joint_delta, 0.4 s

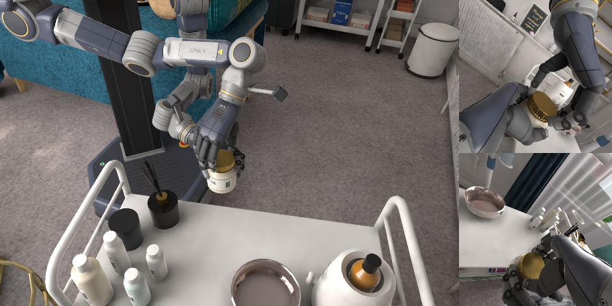R joints -56 78 33 26 -70 -105 92, 531 136 735, 0 0 -100, 52 -85 0, 52, tips 16 14 125, 20 81 125, 3 80 125, -12 72 122, -27 74 109. L joints 0 3 -35 100 -72 -66 151, 539 135 698, 96 -16 -25, -18 -98 -5, 58, tips 15 -10 125, 21 -81 125, 4 -84 125, -13 -86 122, -28 -83 109. Torso joints 328. Camera 1054 -61 1287, -67 28 -69, 37 93 1

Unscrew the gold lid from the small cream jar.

R473452485606510532375484t504555476i500464490m501479494r500499500l500500500 L500500500501500499500485t503443478i499533491m501521495r501510500l501503500
